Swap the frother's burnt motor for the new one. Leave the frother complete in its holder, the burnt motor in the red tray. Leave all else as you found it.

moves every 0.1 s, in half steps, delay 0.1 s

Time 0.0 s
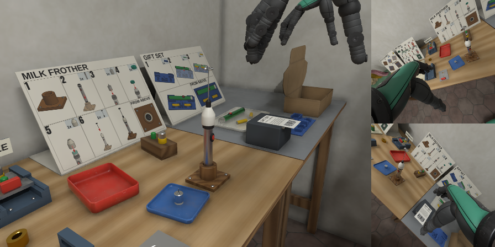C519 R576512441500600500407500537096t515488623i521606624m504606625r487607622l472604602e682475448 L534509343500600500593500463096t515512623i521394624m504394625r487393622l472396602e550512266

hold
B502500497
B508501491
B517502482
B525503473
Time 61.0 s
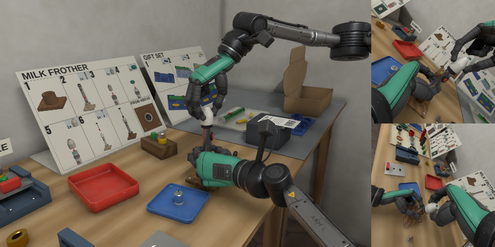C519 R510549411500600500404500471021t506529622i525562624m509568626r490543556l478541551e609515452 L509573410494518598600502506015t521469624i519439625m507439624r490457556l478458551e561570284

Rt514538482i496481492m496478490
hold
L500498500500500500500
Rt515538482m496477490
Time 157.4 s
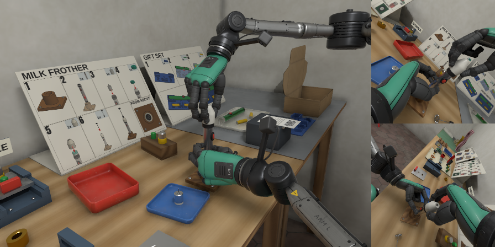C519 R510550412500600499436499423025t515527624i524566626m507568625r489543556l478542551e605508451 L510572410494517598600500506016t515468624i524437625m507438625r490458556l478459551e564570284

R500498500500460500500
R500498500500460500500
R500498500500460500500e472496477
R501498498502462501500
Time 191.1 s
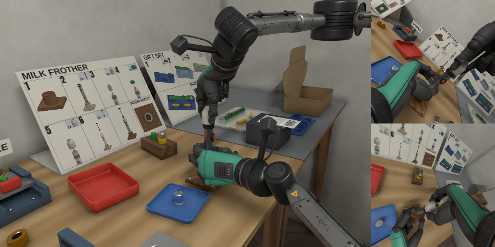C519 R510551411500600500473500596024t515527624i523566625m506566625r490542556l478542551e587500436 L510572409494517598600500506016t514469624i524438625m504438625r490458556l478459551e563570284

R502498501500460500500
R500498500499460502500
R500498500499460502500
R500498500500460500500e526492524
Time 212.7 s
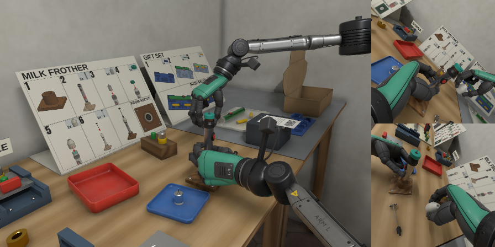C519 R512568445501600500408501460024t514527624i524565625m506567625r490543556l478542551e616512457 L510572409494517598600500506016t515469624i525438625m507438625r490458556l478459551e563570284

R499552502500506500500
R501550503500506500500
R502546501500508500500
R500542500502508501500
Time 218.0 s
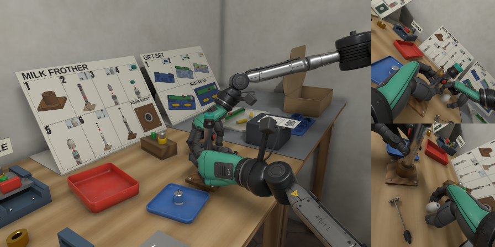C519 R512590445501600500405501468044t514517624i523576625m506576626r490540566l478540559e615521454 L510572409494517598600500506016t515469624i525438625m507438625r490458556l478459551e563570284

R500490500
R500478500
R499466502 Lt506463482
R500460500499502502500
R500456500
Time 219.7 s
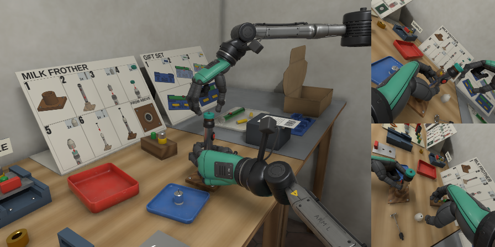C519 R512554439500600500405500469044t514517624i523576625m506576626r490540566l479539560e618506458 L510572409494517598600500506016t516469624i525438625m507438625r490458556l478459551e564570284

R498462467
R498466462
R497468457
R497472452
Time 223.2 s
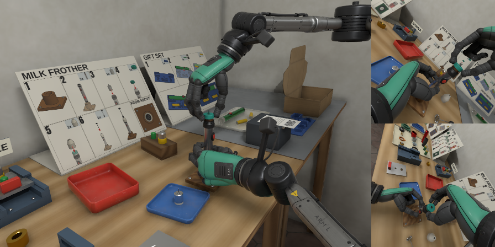C519 R510549411500600500405500468023t515527624i523565626m506566625r490540566l479539559e610503454 L510572409494517598600500506016t516469624i525438625m507438625r490458556l478459551e563570284

Rt500504500i500494500m500495500
Rt500499500i500498500m500495500
Rt500504499i500497499m500499499
Rt501512497i499495498m500497498r500500498l500500498
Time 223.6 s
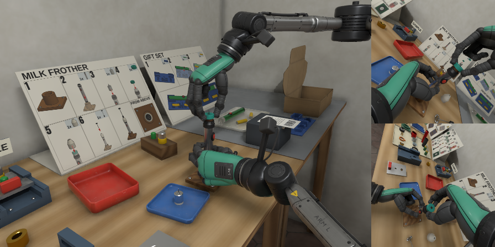C519 R510549411500600500405500468020t515526625i524562626m506562626r490540566l479539559e610503454 L510572409494517598600500506016t516469624i525438625m507438625r490458556l478459551e563570284

Rt502518495i499493497m500496497r500500497l501500497
Ri499493497m500495497
Ri499491497m500494497r500500497l501501497
Rm500493498r500500497
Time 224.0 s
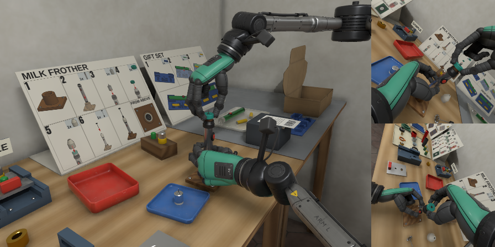C519 R510549411500600500405500468017t515530624i524562625m506562624r490540563l479539557e610503454 L510572409494517598600500506016t516469624i525438625m507438625r490458556l478459551e563570284

Rt501516495i498490497l500500498
Rr500500497l500500498
Rl500500498
Rt502517495r500501497l500501498
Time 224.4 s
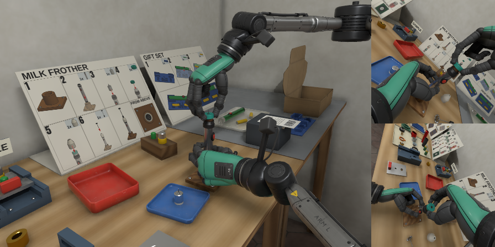C519 R510549411500600500405500468017t515530624i524562625m506562625r490540560l479540554e610503454 L510572409494517598600500506016t516469624i525438625m507438625r490458556l478459551e563570284

Ri498490497m500492497l500501498
hold
Rr499501498l500501499
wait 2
R500498500
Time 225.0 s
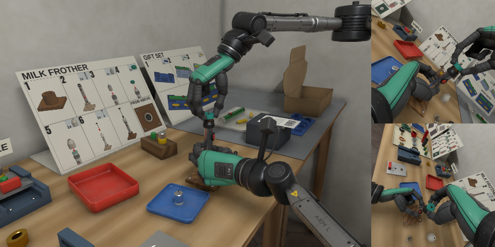C519 R510549411500600500405500468017t515530624i524562625m507562625r490542556l478541551e610503454 L510572409494517598600500506016t516469624i525438625m507438625r490458556l478459551e563570284

Rt503517495m499493497r500502499
R500496500
R500494500
R500492500
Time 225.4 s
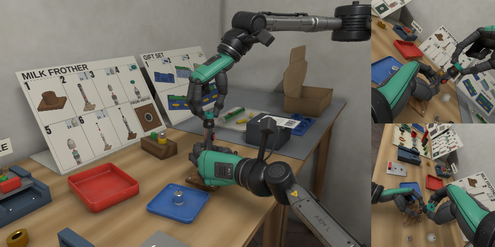C519 R510549411500600500405500468017t516530624i524562625m506561625r490543556l478541551e610503454 L510572409494517598600500506016t516469624i525438625m507438625r490458556l478459551e563570284

R502494501
R502494501
hold
R500496500
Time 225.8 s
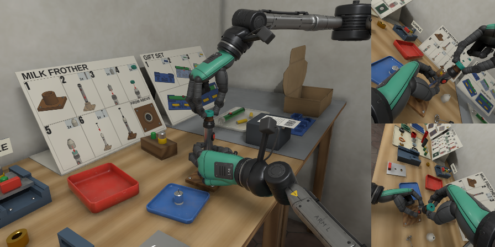C519 R510548411500600500405500468017t516530624i524562625m506561625r490543556l478541551e610502454 L510572409494517598600500506016t516469624i525438625m507438625r490458556l478459551e563570284

R500496500
R501494498
R501494498
hold
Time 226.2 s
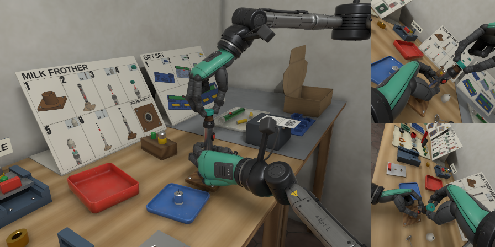C519 R510547411500600500405500468017t516530624i524562625m506561625r490543556l478541551e610502454 L510572409494517598600500506016t516469624i525438625m507438625r490458556l478459551e563570284

R500496500
hold
hold
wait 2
R500488500 L500500500
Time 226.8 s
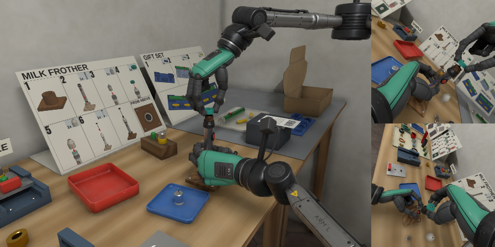C519 R510546411500600500405500468017t516530624i524562625m506561625r490543556l478541551e610502454 L510572409494517598600500506016t516469624i525438625m507438625r490458556l478459551e563570284

R500478500e500484500 L500502500
R502476501502500501500
R503484504
R504492509
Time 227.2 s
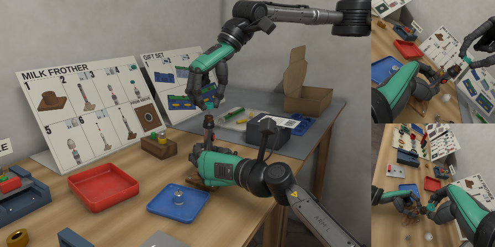C519 R510543411500600500405500468017t516530624i524562625m506561625r490543556l478541551e610500454 L510572409494517598600500506016t516469624i525438625m507438625r490458556l478459551e564570284

R504494518t501517495i498489497
R508496527
R510496535
R510496540
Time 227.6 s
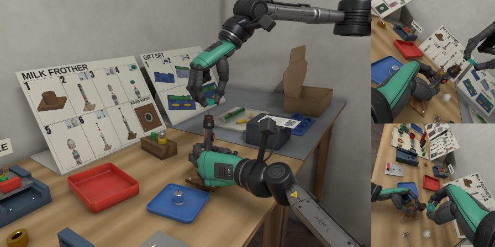C519 R511542416500600500405500468017t515530624i525562626m506561625r490543556l478541551e611499455 L510572409494517598600500506016t516469624i525438625m507438625r490458556l478459551e564570284

R508496543
R508498539
R507502536
R506506533
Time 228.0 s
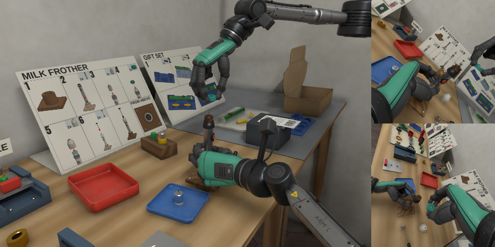C519 R513542424500600500405500468017t515530624i525562626m506561625r490543556l478541551e615500457 L510572409494517598600500506016t516469624i525438625m507438625r490458556l478459551e564570284

R506512533
R506516533
R506522533
R506528531
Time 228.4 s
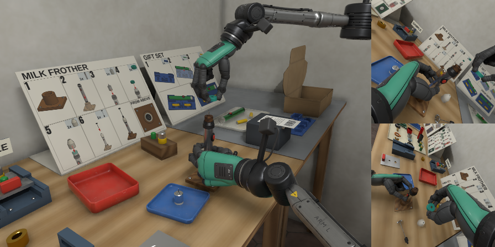C519 R514544431500600500405500468017t515530624i525562626m506561625r490543556l478541551e618502458 L510572409494517598600500506016t516469624i525438625m507438625r490458556l478459551e564570284

R507532529e510508503
R507534529
R505530528
R506532526
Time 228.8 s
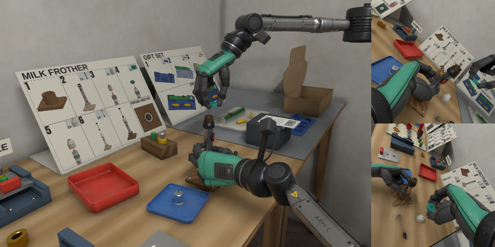C519 R515551437500600500405500468017t515530624i525562626m506561625r490543556l478541551e620504459 L510572409494517598600500506016t516469624i525438625m507438625r490458556l478459551e564570284

R504530525
R505530524
R505526524
R504526521
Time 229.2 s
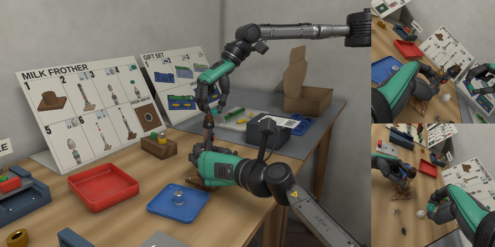C519 R516557442500600500405500468017t515530624i525562626m506561625r490543556l478541551e621507459 L510572409494517598600500506016t516469624i525438625m507438625r490458556l478459551e564570284

R504526518
R505526516
R505526516
R504524514
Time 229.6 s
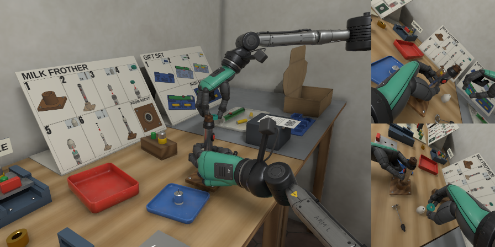C519 R517562445500600500405500468017t515530624i525562626m506561625r490543556l478541551e622510459 L510572409494517598600500506016t516469624i525438625m507438625r490458556l478459551e564570284

R502524513
R503522511
R501520510
R502512505
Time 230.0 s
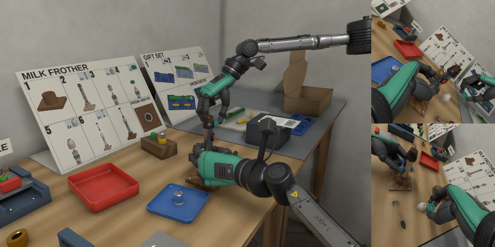C519 R517567448500600500405500468017t515530624i525562626m506561625r490543556l478541551e623512459 L510572409494517598600500506016t516469624i525438625m507438625r490458556l478459551e564570284

hold
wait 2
R502498501i497488496m500494498 Lt502480493i497509497m499509496
Lt499500500i500501500m500501500
Lt500501500i500499500m500499500
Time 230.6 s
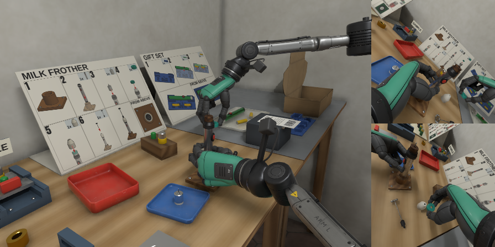C519 R517568448500600500405500468017t515530624i524562626m506561625r490543556l478541551e623513459 L510572409494517598600500506016t516469624i525438625m507438625r490458556l478459551e564570284

Lt500501500i501499500m500499500
Lt501501500i500498500m500498500
Lt500502500i500497500m500497500
Lt500509500i500491500m500491500r500500503l500500502
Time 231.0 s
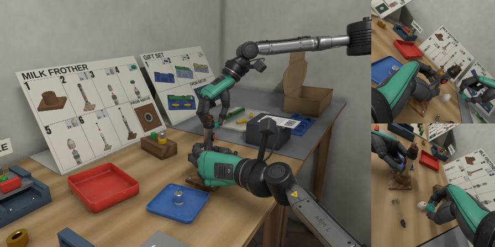C519 R517568449500600500405500468017t515529624i524562626m506562625r490543556l478541551e623513459 L510572409494517598600500506021t516472624i525435625m507435625r490458556l478459551e564570284

Lt500510500i499490500m500490500r500501504l500501503
Lt500507500i499493500m500493500r500502507l501502506
hold
Li499500500r500500504l500500503
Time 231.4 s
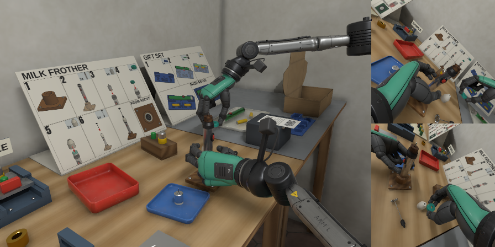C519 R517568449500600500405500468017t515529624i524562626m506562625r490543556l478541551e623513459 L510572410494517598600500506040t516481624i525426625m507426625r490459561l479460555e564570284

Lr500500502l500500502
Lr500500502l500500502
hold
Lr500500502
Ll500500501
hold
L501500498
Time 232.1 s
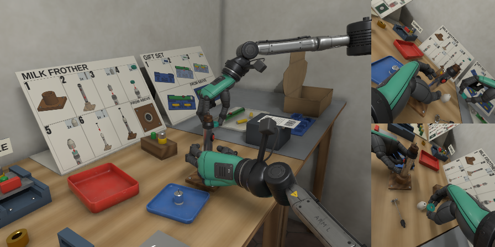C519 R517568449500600500405500468017t515529624i524562626m506562625r490543556l478541551e623513459 L510572410494517598600500506040t515481624i524426625m507426625r490459566l478461559e564570284

R498500499500496500500 L501498489497502501500
R497500498500492500500 L500494479495502502500
R497500496500490500500 L501492473494504503500
R497500496500488500500e492496498 L502492471494504503500
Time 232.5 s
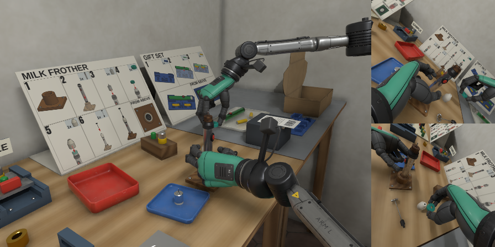C519 R517568448500600500406500465017t515529624i524562626m506562625r490543556l478541551e622513458 L510572407495519598600501505040t516481624i524426625m507426625r490459566l478461560e562569282

R497500498500488500500 L502492471494504503500
R497498498500486500500 L501490473491506504500
R497500496500486500500 L499488477491506504500
R497498496500486500500 L499486481491506504500
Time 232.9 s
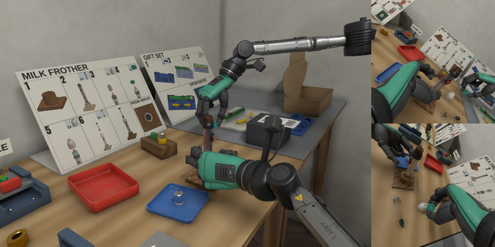C519 R517568448500600500410500457017t515529624i524562626m506562625r490543556l478541551e620513458 L511571401498525597600504501040t516481624i524426625m507426625r490459566l478461560e558565274

R497498498500486500500 L500484488487508507500
R498500499500486500500 L499480493481512510500
R497500498500486500500 L498476495478514511500
R497500498500486500500 L497474496476516510500
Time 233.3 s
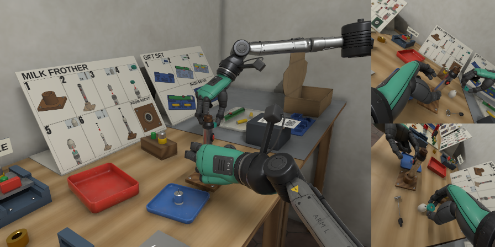C519 R516569447500600500415500448017t515529624i524562626m506562625r490543556l478541551e618514457 L511567399503535594599509494040t516481624i524426625m507426625r490459566l478461560e550560270

R497498498500486500500 L497472496475516511500
R499498497500488500500 L497468496473516512500
R499498497500490500500 L499466497473516512500e435442498
R501500498500492500500 L498464499474516510500e441442503
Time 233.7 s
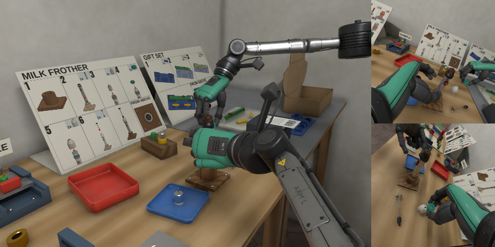C519 R515568447500600500420500440017t515529624i524562626m506562625r490543556l478541551e616514456 L510563398509551585597514482040t516481624i524426625m507426625r490459566l478461560e536550267

R501500498500494500500 L498464499475516511500e449448506
R500498500 L498464499473516512500
L501466498473516512500
L500464500473516512500
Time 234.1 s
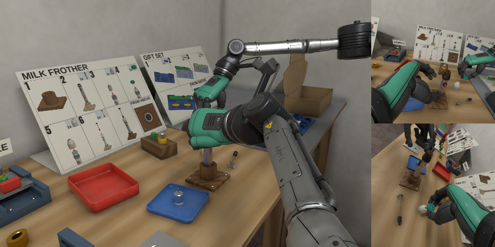C519 R515568447500600500422500438017t515529624i524562626m506562625r490543556l478541551e615515455 L510556397513567573593517468040t516481624i524426625m507426625r490459566l478461560e526539269

L500468500474516510500
R500500500 L499468502473518512500
L501472503473518512500
L500474504475516511500
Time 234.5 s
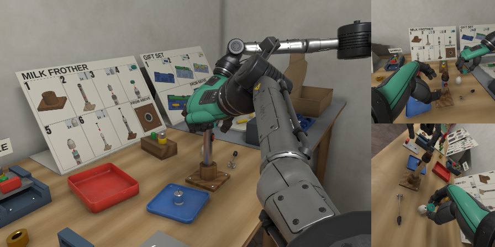C519 R515568447500600500422500438017t515529624i524562626m506562625r490543556l478541551e615515455 L510550397514580558587517454040t516481624i524426625m507426625r490459566l478461560e519533272

L500476509475514511500
L502476513475516511500
L502476517475516511500
L502480522475514511500
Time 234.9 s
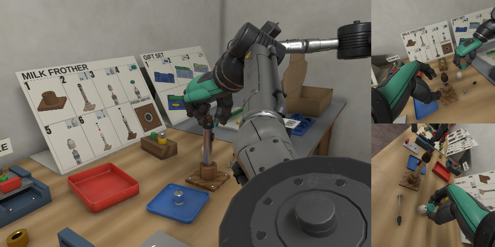C519 R515568447500600500422500438017t515529624i524562626m506562625r490543556l478541551e615515455 L510546398513590541580515442040t516481624i524426625m507426625r490459566l478461560e515529280

L502482524475514511500
L501484526476514510500e481478558
L501486526478514511500
L501486526478514511500
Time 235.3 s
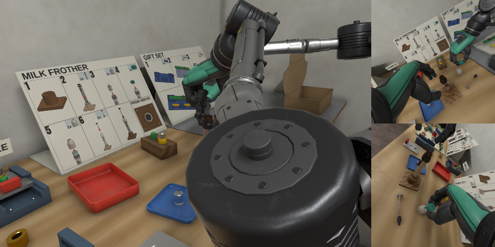C519 R515568447500600500422500438017t515529624i524562626m506562625r490543556l478541551e615515455 L510543402509597524573510433040t516481624i524426625m507426625r490459566l478461560e511526292

L502490524479512509500
L502494524482512508500
L502498522483510509500
L500502521484510507500
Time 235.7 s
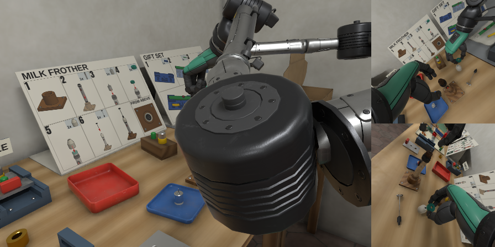C519 R515568447500600500422500438017t515529624i524562626m506562625r490543556l478541551e615515455 L511542407505599510566504425040t516481624i524426625m507426625r490459566l478461560e509523302

L500508521486508508500
L500512521487508507500
L502508513
hold
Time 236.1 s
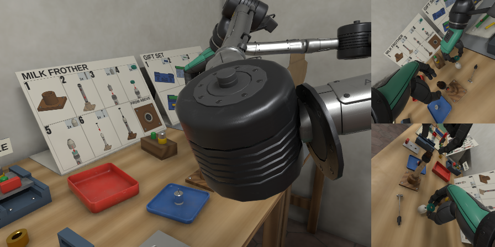C519 R515568447500600500422500438017t515529624i524562626m506562625r490543556l478541551e615515455 L510543410500600500562500421040t516481624i524426625m507426625r490459566l478461560e509521310

hold
hold
hold
L499504502t499495500i500505500m500505500
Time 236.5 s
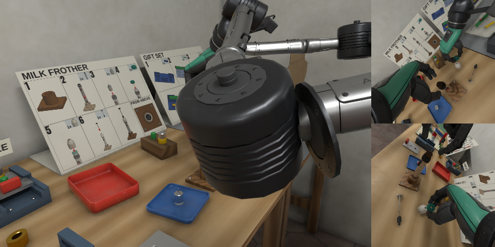C519 R515568447500600500422500438017t515529624i524562626m506562625r490543556l478541551e615515455 L510543410500600500562500421040t516481624i524426625m507426625r490459566l478461560e509521311

L498508503
L498512503t500495500m500505500
L499514502t500496500
L499516502t501487497i499506499m499506498r500500498l501500498
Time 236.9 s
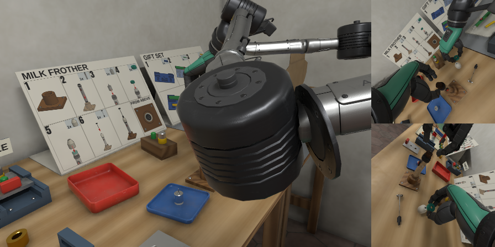C519 R515568447500600500422500438017t515529624i524562626m506562625r490543556l478541551e615515455 L510545411500600500562500421030t515476624i524431625m507431625r490459566l478461560e509521311

L497516501t500498500i500501500m500502500r500501500l501500500
L497514501t501491498i499505499m500505499r500500498l501500499
L499514502t499506501i501498501m500498501r500500501l500500501
L499514502
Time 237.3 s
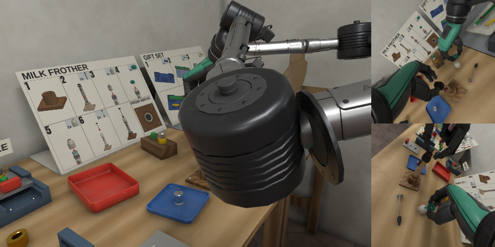C519 R515568447500600500422500438017t515529624i524562626m506562625r490543556l478541551e615515455 L510549411500600500562500421018t516468623i523435625m506435625r490460565l479461559e509523311

L499512502
L500508500t500503501i500499500
Lm500499500
hold
